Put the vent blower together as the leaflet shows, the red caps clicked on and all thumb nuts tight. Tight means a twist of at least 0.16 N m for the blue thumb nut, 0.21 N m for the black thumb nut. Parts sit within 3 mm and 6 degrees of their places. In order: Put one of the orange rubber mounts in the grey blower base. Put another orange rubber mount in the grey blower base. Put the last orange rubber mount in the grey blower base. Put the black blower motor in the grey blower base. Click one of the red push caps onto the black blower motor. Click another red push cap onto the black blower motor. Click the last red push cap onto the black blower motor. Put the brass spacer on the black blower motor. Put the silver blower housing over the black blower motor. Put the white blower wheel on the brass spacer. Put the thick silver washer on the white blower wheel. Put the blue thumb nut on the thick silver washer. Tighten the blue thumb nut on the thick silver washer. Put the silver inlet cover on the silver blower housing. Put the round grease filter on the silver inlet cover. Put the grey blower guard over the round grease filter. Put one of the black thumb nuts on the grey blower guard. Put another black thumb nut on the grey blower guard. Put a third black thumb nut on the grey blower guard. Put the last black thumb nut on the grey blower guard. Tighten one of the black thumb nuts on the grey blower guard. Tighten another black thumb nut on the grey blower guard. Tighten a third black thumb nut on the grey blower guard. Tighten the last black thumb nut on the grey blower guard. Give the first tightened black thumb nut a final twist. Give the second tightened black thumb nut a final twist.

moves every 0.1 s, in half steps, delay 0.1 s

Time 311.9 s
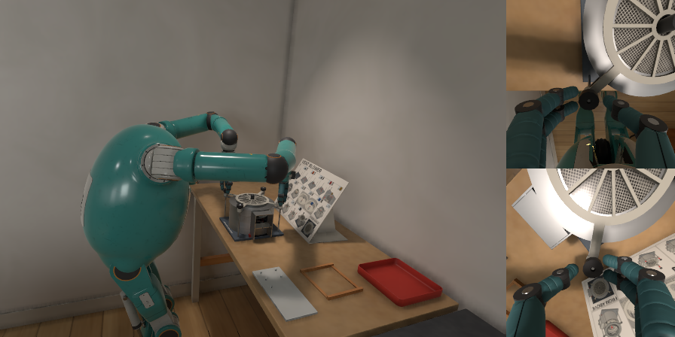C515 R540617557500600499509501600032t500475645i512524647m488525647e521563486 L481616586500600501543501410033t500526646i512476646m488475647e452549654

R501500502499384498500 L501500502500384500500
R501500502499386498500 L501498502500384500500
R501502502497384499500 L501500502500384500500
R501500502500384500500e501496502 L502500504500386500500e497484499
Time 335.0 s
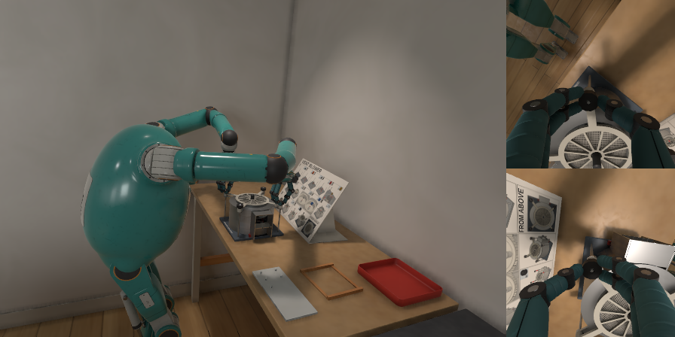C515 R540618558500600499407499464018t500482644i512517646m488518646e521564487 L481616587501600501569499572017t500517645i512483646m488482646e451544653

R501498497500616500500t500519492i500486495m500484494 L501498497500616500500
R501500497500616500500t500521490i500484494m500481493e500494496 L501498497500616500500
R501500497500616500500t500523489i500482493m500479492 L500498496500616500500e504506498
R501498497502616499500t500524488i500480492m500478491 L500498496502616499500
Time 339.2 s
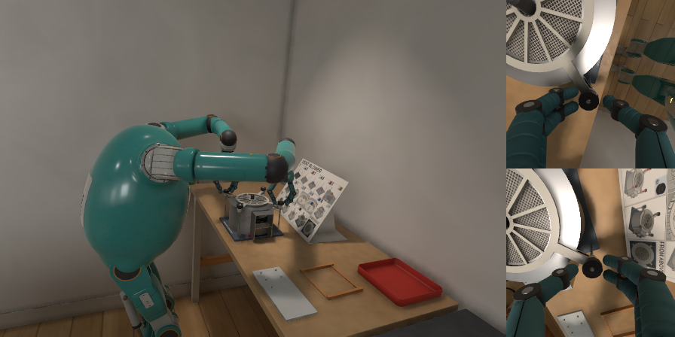C515 R539618558500600499598500522033t500475645i512524646m488525647e521563486 L480617586500600501422501437032t500525646i512476647m488476646e453553655

R502500499500436500500i500495500 L502500499498436501500t500495500i500505500m500504500
R501500502500478500500t500504500m500495500 L500500500500478500500t500495500i500505500m500504500
Rt500504500i500495500m500495500 Lt500495500i500505500m500504500
R500500500t500504500i500495500m500495500 Lt500495500i500505500m500504500
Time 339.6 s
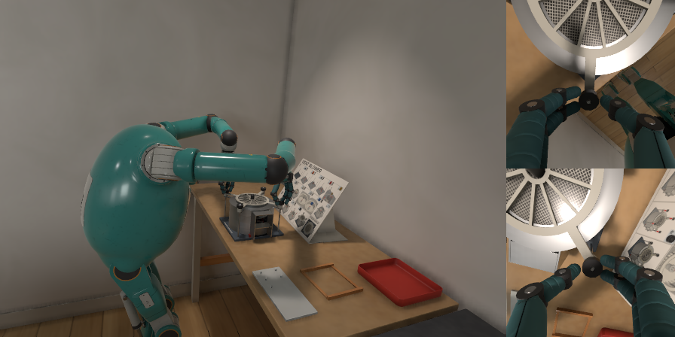C515 R540618558500600499575500566024t500479645i512520647m488520647e521564486 L480616586500600501462501408023t500520645i512480647m488480646e453552654

Rt500504500i500499500m500498500 Lt500498500i500501500m500504500
Rt500504499i500496499m500496499 Lt500495498i500504498m500503499
Rt500514494i500488495m500488495 Lt500484493i500512495m500511496
Rt500523489i500480492m500480492 Lt500475488i500520492m500518493
Rt500525487i500479491m500478490 Lt500474486i500521491m500520491
R500498500500506500500 L500500500500504500500t500474487i500521492m500520492
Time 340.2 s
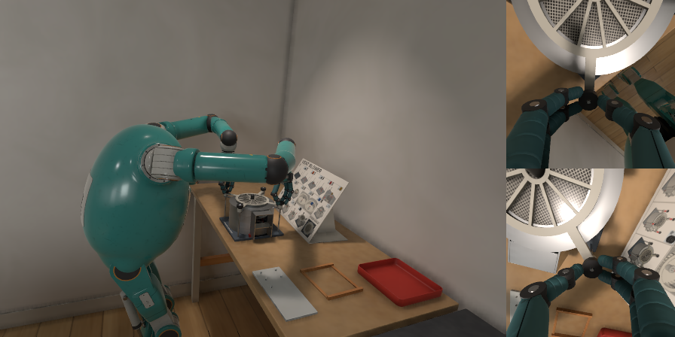C515 R540618558500600499575500566017t500483645i512517646m488516646e521564486 L480617586500600501462501408017t500517645i512482646m488482646e453552654

R500498500500542500500t500525488i500479492m500479491 L500498500500532500500e498496501
R498498501501582502500 L498498501500562500500i500521491
R498498501501598502500e500492500 L498500501500574500500
R499500503500592500500 L498498501500570500500
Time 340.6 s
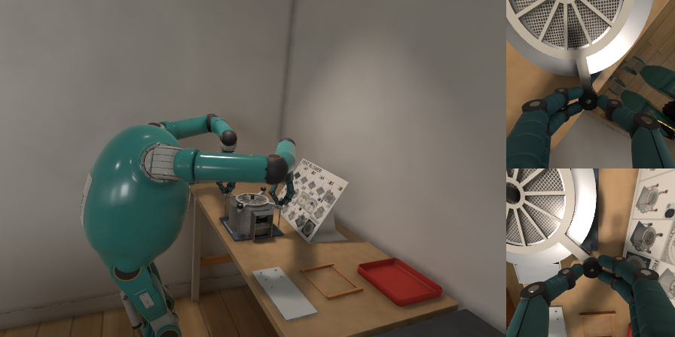C515 R540618558500600499598500522017t500483644i512517646m488516646e521563486 L480617586500600501430501429017t500517645i512482646m488483646e453553655

R500500500500558500500 L500498500500544500500
R500498500500522500500
hold
hold
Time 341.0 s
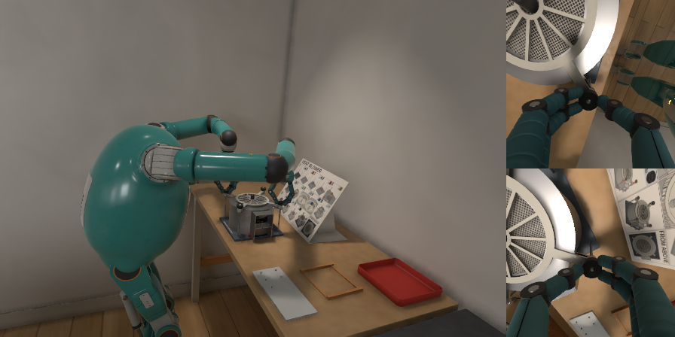C515 R539618558500600499600500496017t500483645i512517646m488516646e521563486 L480617586500600501418501443017t500517645i512482646m488483646e453554655

hold
L500498500499502498500
R500500500501526502500 L500498500499528498500
R499500503501574502500 L501500502500574500500
R499500503500580500500 L501500502500578500500e500500500
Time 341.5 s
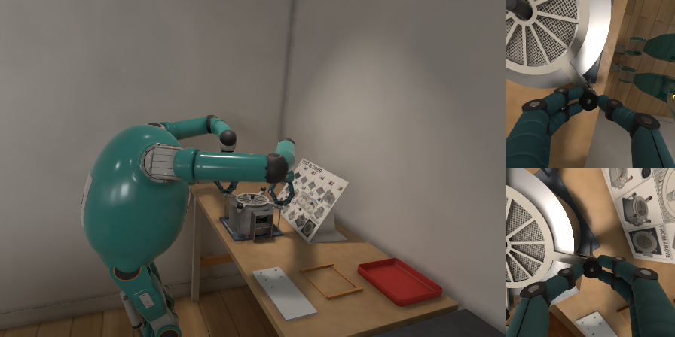C515 R539618558500600499596500471017t500483645i512517646m488517646e521563486 L480617586501600500406501466017t500517645i512482646m488483646e452555655

R500500500500542500500 L501498502500542500500
hold
hold
R501498502500538500500 L500500500502538499500
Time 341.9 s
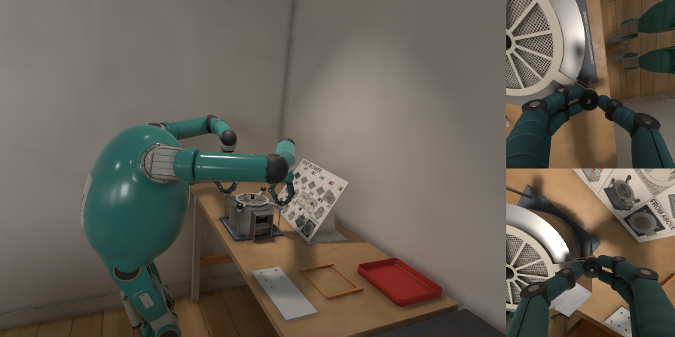C515 R539618558500600499589499455017t500483645i512517646m488516646e521564486 L480617586500600500401501483017t500517645i512482646m488483646e452554655

R501500502501570502500e499494503 L501500502502570499500
R501500502501552502500 L501498502500550500500
L501500502500518500500
hold
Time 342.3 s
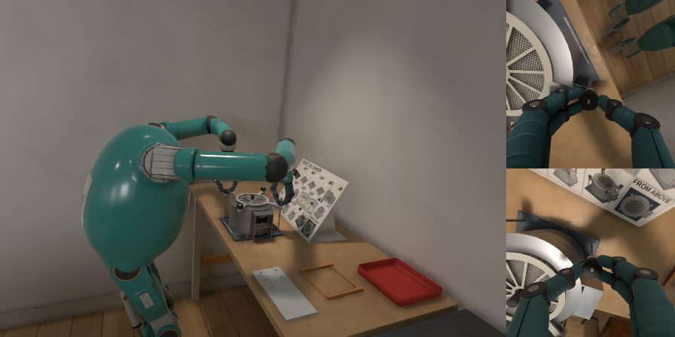C515 R540618559500600499570499428017t500482645i512516646m488517646e521563487 L480617586501600501401501515017t500517645i512482646m488483646e452555655

hold
Rt500513495i500490496m500489496 Lt500487495i500511497m500510497
Rt500500499i500499500m500499500 Lt500501500i500501500m500501500
Rt500499500i500501500m500501500 Lt500501500i500499500m500499500
Rt500498500i500503500m500502500 L500500500t500502500i500498500m500497500
Rt500497500i500504500m500503500 Lt500502500i500497500m500496500
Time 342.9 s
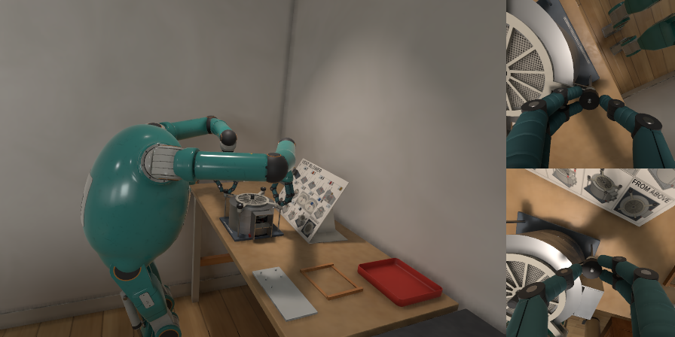C515 R540618559500600499569500428022t500480645i512518647m488519647e521563487 L480616587501600501401501516022t500520646i512480647m488481646e452555655

Rt500495500i500506500m500505500 L500500500500502500500t500505500i500495500m500494500
Ri500506500m500506500 L500500500t500505500m500495500
Ri500504500m500503500 Lm500497500
Ri500501500 Li500499500
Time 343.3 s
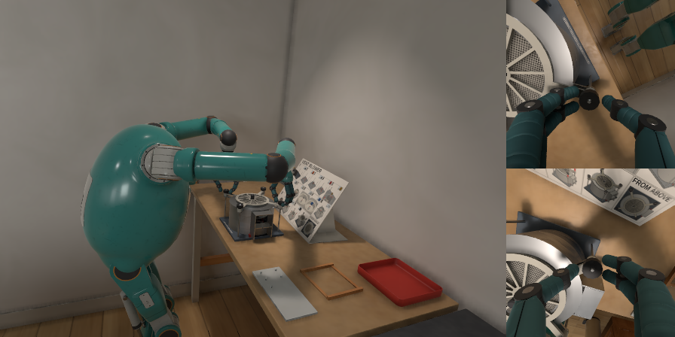C515 R539618559500600499569500428032t500475645i512525647m488525647e521563487 L480616587501600501401501517033t500525646i512475647m488476646e452555655

hold
L500488500
L500468500
R500486500 L511458503500488500500
R499466498 L528458510500468500500
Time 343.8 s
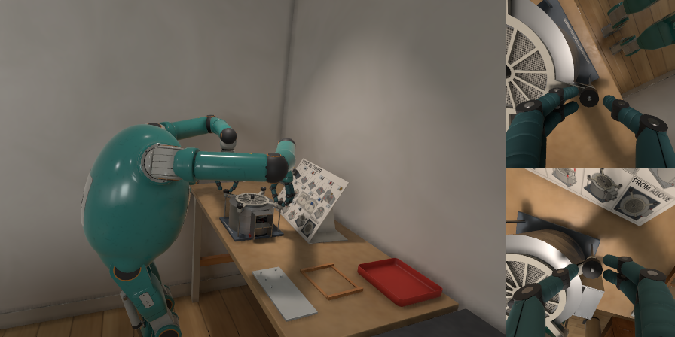C515 R539618559500600499569500428032t500475645i512525647m488525647e521562487 L480612587501600501401501516033t500526646i512475647m488476646e452552655

R488456495500486500500 L549464520500448500500
R469458489500460500500 L572470526500430500500
R449464479499438498500 L584478528500422500500
R431472470499424498500 L591486532500420500500
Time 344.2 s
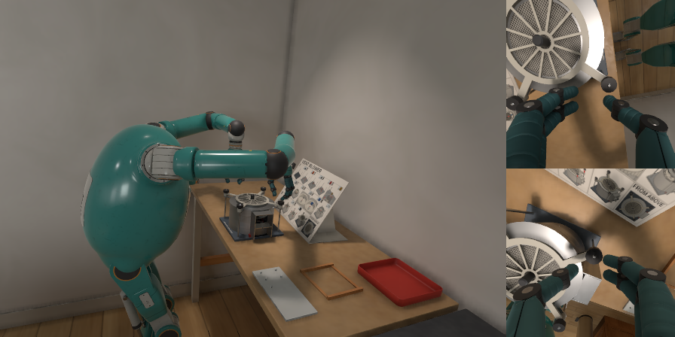C515 R536610557500600499579500438032t500475645i512525647m488525647e521559485 L490605590501600501402501480033t500526646i512475647m488476646e452549654

R419480465498418501500 L592494534500420500500e518492477
R414488463498416501500 L592500534499418498500e522494473
R413494466498416501500 L585510530501422497500
R413500466498414501500 L575520529501428497500
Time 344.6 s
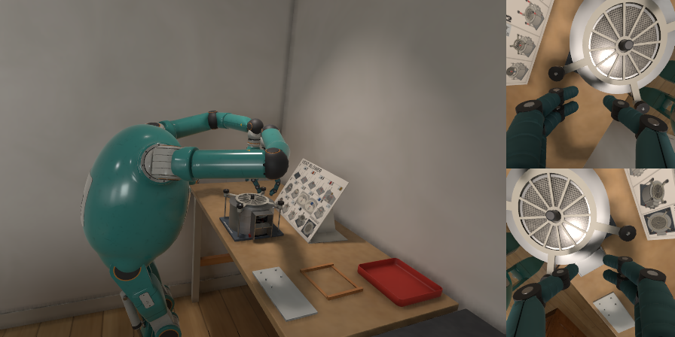C515 R520605550501600499600499494032t500475645i512525647m488525647e519557477 L510603598500600500432500427033t500526646i512475647m488476646e456548649

R419508465499416503500e494500476 L556524521501444497500
R424518467499420503500 L531528511501466497500
R441524477498434501500 L513524503500484500500
R465528489498458501500 L505512502500494500500
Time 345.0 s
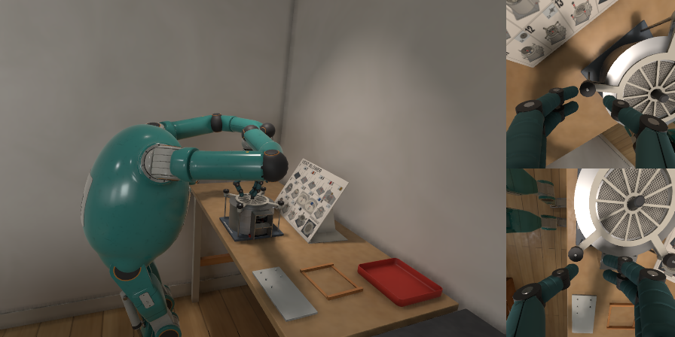C515 R500607542501600499580500560032t500475645i512525647m488525647e518559471 L523609603500600501469501405033t500526646i512475647m488476646e461551644

R487524496499480503500
R497512499
hold
R500500500
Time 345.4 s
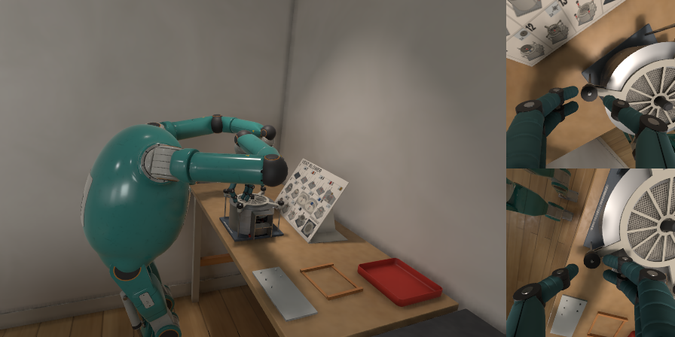C515 R497611541500600499571501571032t500475645i512525647m488525647e519561471 L523610603500600501471501404033t500526646i512475647m488476646e461551644

R500500500500500500500
R500508500500496500500 L500508500500488500500
R500522500500488500500 L500520500500466500500
R501530502500486500500 L500528500500462500500
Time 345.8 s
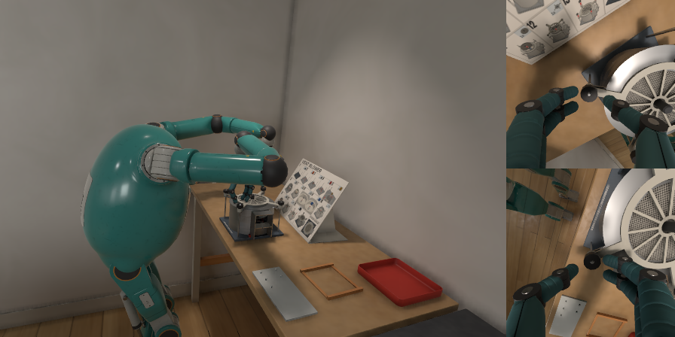C515 R497613541500600499568501573032t500475645i512525647m488525647e519562471 L523612603500600501482501402033t500526646i512475647m488476646e461552644

R501528502 L500528500499480498500
R500520500t500504501i500495500m500494500 L499520498t500495500i500506500m500504500
hold
Rt500504500i500495500m500494500 L500502500500500500500t500495500i500506500m500504500
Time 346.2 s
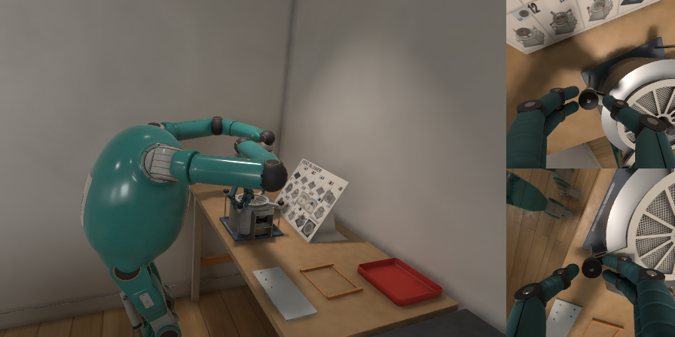C515 R497617542500600499566501575028t500477646i512522647m488522647e519565471 L523616603501600501491501400029t500523646i512478647m488477646e461554644

Rt500506500i500495500m500494500 L500500500t500495500i500506500m500504500
Rt500506500i500495500m500494500 Lt500495500i500501499m500504500
Rt500501500i500498500m500499499 Lt500495500m500504500
Rt500510496i500493498m500491497 Lt500495498i500506498m500504499
Rt500520491i500485494m500483493 Lt500486493i500515495m500511496
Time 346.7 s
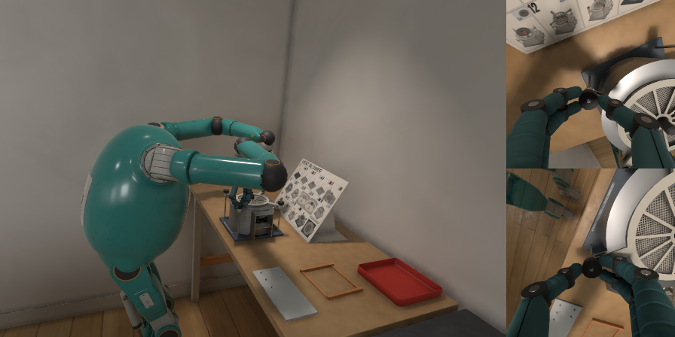C515 R497617542500600499566501575018t500482645i512517646m488517647e519565471 L523616603501600501491501400018t500517645i512482646m488481646e461554644

Rt500527486i500479491m500477490 Lt500481491i500519494m500515494
Lt500482492i500517494
R500500500500526500500t500526486i500479491m500478490 L500498500500526500500
R498500501500572500500t500526487 L498500501500572500500
R498500501500578500500m500477490 L497500499500578500500t500481491i500518493m500515494
R498500501500542500500 L498498501500542500500t500478490i500520493m500516494
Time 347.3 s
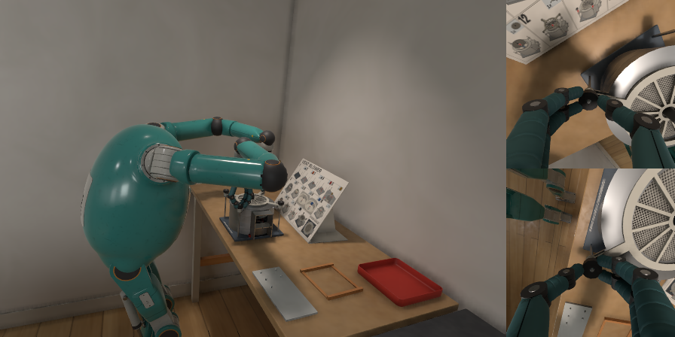C515 R497617542500600499582501557017t500483645i512517646m488517647e519565471 L523616603501600501467501406018t500517645i512482647m488482646e461555645

L500498500t500476488i500522491m500518493
Lt500474487i500523491m500519492
Li500521491
hold
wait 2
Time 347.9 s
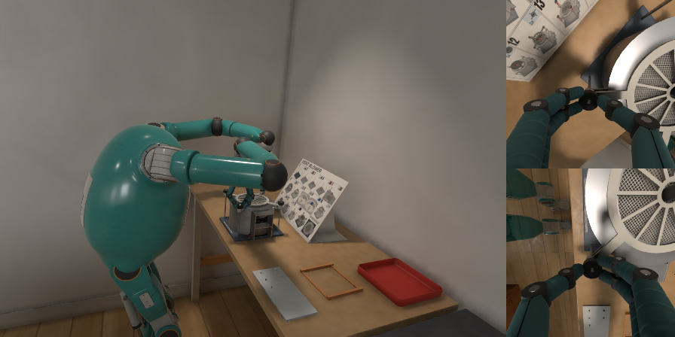C515 R497617542500600499591500541017t500483645i512517646m488517647e519565471 L523616603501600500450501413017t500517645i512483646m488482646e461555645

hold
R500498500500530500500 L498498501502530499500
R499498503500556500500 L498498501502556499500
R499500503500542500500 L498498501500540500500
L500498500500516500500
